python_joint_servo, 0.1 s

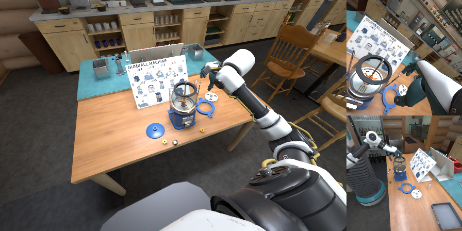R joints 15 57 120 38 -77 34, 503 -421 320, 21 -4 -98, 96 -16 21, 67, tips 15 6 125, 24 88 126, 6 88 125, -10 40 66, -21 39 60. Torso joints 335. Base. Head -25 48. Camera 82 -39 711, 57 -28 -77, -42 -91 1
arm.servo_j([0.268, 0.988, 2.097, 0.661, -1.342, 0.588])
arm.gripper.move(0.067)
arm.move_thumb(0.015, 0.006, 0.125)
arm.move_index(0.024, 0.088, 0.126)
arm.move_middle(0.006, 0.088, 0.125)
arm.move_ring(-0.010, 0.040, 0.066)
arm.move_little(-0.021, 0.039, 0.060)
torso.move(0.335)
base.move(0.000, 0.000, 0.000)
head.move(-0.435, 0.838)

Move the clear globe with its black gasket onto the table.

arm.servo_j([0.366, 0.682, 2.178, 0.442, -1.559, 0.476])
arm.move_index(0.024, 0.089, 0.126)
arm.move_middle(0.007, 0.088, 0.125)
head.move(-0.432, 0.839)
